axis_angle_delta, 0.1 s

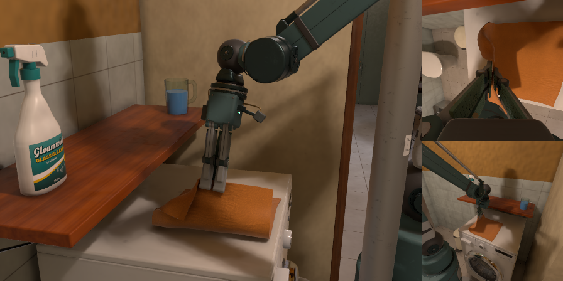R 389 290 979, -14 28 -95, 68 -67 -29, 3. Camera -427 777 1371, 82 -49 -29, -51 -86 -1

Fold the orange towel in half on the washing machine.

position: 2.1 -2.0 -0.1; rotation: 0.58 0.81 0.00 5.5; gripper: 0.0
